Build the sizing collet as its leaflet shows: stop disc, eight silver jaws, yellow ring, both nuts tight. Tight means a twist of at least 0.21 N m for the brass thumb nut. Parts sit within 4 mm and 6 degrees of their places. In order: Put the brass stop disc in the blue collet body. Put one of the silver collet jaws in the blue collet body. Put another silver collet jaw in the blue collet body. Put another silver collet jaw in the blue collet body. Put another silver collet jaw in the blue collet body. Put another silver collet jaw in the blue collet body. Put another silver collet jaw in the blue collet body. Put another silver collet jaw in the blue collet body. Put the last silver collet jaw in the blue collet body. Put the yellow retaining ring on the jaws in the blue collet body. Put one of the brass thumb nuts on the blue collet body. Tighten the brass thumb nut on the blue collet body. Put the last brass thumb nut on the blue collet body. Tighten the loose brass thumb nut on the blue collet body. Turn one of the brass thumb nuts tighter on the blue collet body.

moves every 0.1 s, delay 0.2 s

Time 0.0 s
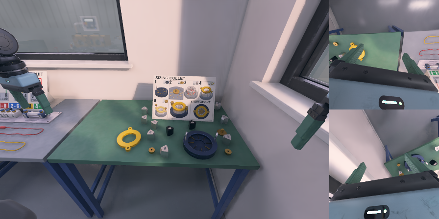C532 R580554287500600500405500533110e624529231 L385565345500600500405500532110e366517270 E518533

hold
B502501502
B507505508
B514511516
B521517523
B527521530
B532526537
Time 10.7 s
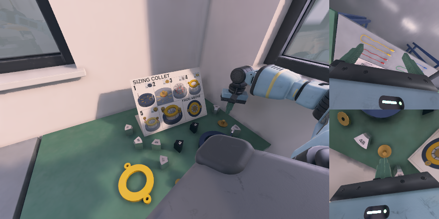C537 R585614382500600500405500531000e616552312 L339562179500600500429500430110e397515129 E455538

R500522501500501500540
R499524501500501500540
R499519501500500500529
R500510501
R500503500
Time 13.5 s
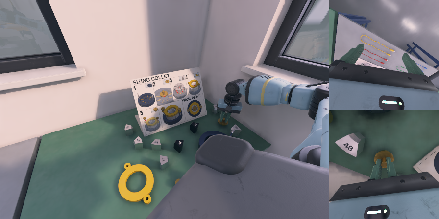C537 R584626382500600500405500531015e614551314 L339562179500600500429500430110e397515129 E455538

R501470500e504501497
R500482501e500499499
Re500500501
hold
R500500500
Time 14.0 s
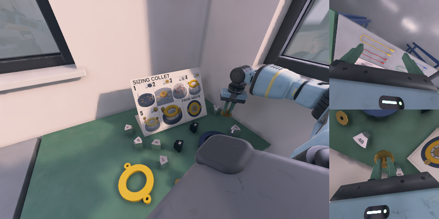C537 R584613383500600500405500531015e616552312 L339562179500600500429500430110e397515129 E455538

hold
R498493496
R495482489
R487478477499495500500
R478484463499486500500e512505484
R473491454500480500500
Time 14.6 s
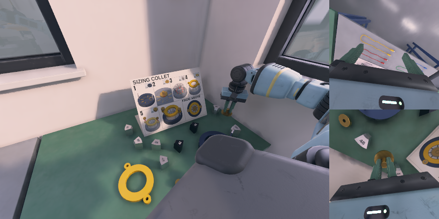C537 R583608379500600501405500531015e618552309 L339562179500600500429500430110e397515129 E455538

R472496451500480500500
R474500451499481500500
R474502450499481500500e508505486
R477509454499483501500
R480522460499486501500
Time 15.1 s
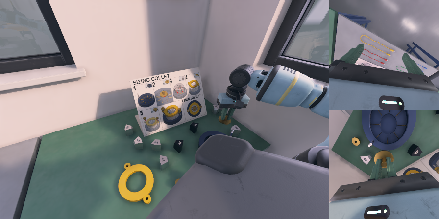C537 R568606355501600501400501497015e624554300 L339563179500600500429500430110e397515129 E455538

R486531472499491500500
R493530487
R498521497
R500509500
hold
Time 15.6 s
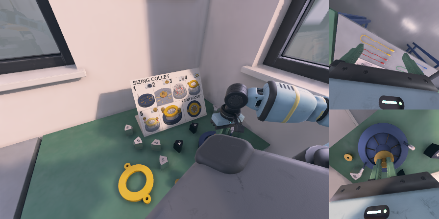C537 R561618341500600500402500480015e624554299 L339563179500600500429500430110e397515129 E455538

hold
hold
hold
R501507500e500505499
R502514500e500502500
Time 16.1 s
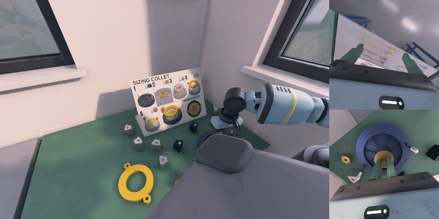C537 R561620341500600500402500480015e624554298 L339563179500600500429500430110e397515129 E455538

R503516501e501500500
R503514501e499500501
R502514500
R501512500
R499510501
